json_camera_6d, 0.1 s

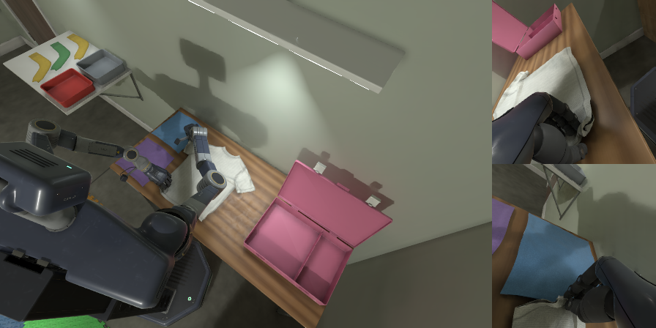R -305 -139 1339, -10 42 90, -48 -82 33, 0, tips 14 42 125, 22 52 126, 4 51 126, -13 47 121, -27 49 109. L -427 111 1227, -3 50 87, -91 -37 18, 19, tips 15 -28 125, 21 -63 125, 4 -62 125, -12 -63 121, -28 -63 109. Base. Camera 1161, 6 -49 -87
{"right": {"position": [-0.305, -0.139, 1.339], "rotation": [-0.874, 0.397, -0.281, -0.476, -0.817, 0.326], "gripper": 0.000, "thumb": [0.014, 0.042, 0.125], "index": [0.022, 0.052, 0.126], "middle": [0.004, 0.051, 0.126], "ring": [-0.013, 0.047, 0.121], "little": [-0.027, 0.049, 0.109]}, "left": {"position": [-0.427, 0.111, 1.227], "rotation": [-0.408, 0.784, -0.467, -0.912, -0.367, 0.182], "gripper": 0.019, "thumb": [0.015, -0.028, 0.125], "index": [0.021, -0.063, 0.125], "middle": [0.004, -0.062, 0.125], "ring": [-0.012, -0.063, 0.121], "little": [-0.028, -0.063, 0.109]}, "base": [0.000, 0.000, 0.000]}

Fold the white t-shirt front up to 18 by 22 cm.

{"right": {"position": [-0.305, -0.139, 1.339], "rotation": [-0.874, 0.397, -0.281, -0.476, -0.817, 0.326], "gripper": 0.000, "thumb": [0.019, 0.078, 0.105], "index": [0.019, 0.030, 0.116], "middle": [0.005, 0.041, 0.120], "ring": [-0.013, 0.048, 0.121], "little": [-0.027, 0.049, 0.109]}, "left": {"position": [-0.426, 0.112, 1.229], "rotation": [-0.409, 0.784, -0.466, -0.912, -0.366, 0.184], "gripper": 0.009, "thumb": [0.015, -0.035, 0.124], "index": [0.021, -0.058, 0.125], "middle": [0.004, -0.057, 0.125], "ring": [-0.012, -0.059, 0.121], "little": [-0.028, -0.058, 0.109]}, "base": [0.000, 0.000, 0.000]}
